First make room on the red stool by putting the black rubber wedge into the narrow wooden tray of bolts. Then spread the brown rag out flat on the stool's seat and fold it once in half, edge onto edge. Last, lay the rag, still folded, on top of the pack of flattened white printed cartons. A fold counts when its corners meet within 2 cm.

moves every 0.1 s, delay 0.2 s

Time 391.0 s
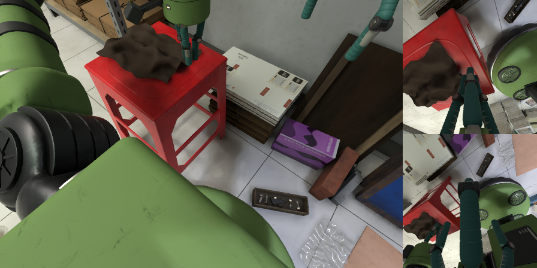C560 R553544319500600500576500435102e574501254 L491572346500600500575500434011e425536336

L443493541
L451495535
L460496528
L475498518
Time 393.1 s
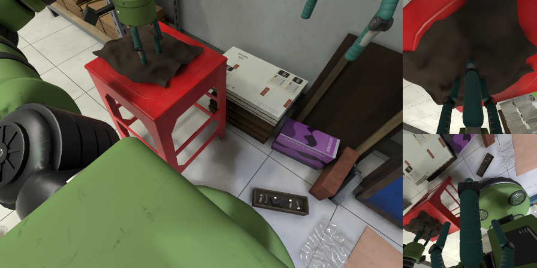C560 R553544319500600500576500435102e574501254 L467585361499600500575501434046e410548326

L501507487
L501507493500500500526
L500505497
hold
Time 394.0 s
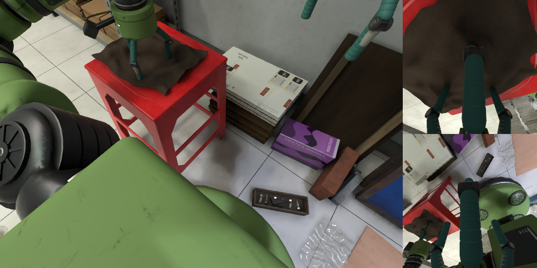C560 R553544319500600500576500435102e574501254 L467587355499600500576501434099e408549324

L510476494500500500490
L517479489500500500490
L523484486500500500460
L526487484500500500460
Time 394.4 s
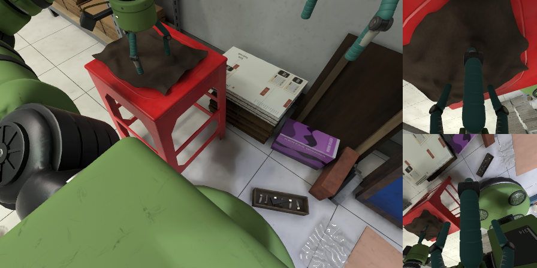C560 R553544319500600500576500435102e574501254 L470581354499600500576501435086e410547326

L524494485500500500460
L519502488499500500460
L512514492499500499475
L507522496499500499503
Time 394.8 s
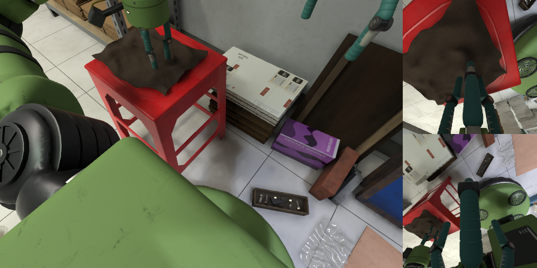C560 R553544319500600500576500435102e574501254 L477579349499600501576501435025e414544330

L502520498
hold
L500505500
L500501500501500500518
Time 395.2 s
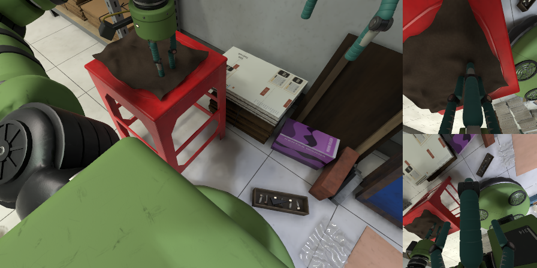C560 R553544319500600500576500435102e574501254 L479584348500600500576500435028e414545329

L500502500
L500503500500500500526
L500504500
L500506500500500500526
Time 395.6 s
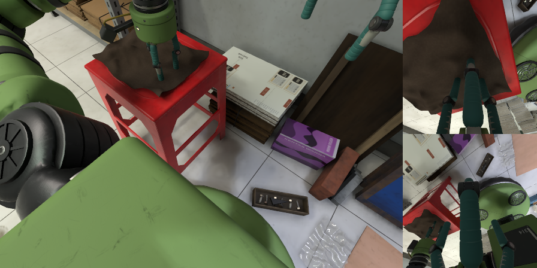C560 R553544319500600500576500435102e574501254 L479585348500600501576501435049e414546329

L500506500
L500507500500500500525
L500505500
hold
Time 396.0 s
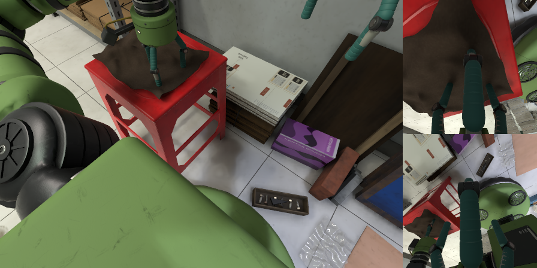C560 R553544319500600500576500435102e574501254 L479586348500600500576500435086e414546329

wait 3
L500501500
L500502499
L501502496
L503502492
L504502488
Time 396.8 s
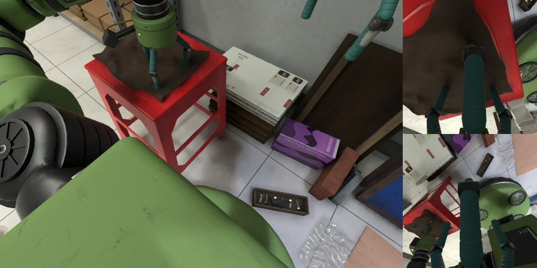C560 R553544319500600500576500435102e574501254 L479588348500600500576500435100e414546329

L504500487
L502491491
L498481498500500500490
L490478508500500500490
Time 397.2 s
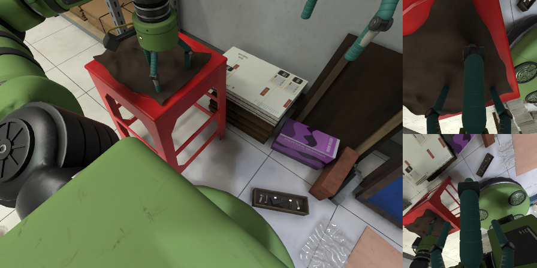C560 R553544319500600500576500435102e574501254 L480588345500600500576500435100e414546329

L480482517500500500460
L469487527500500500463
L461489534500500500460
L456488539500500500466
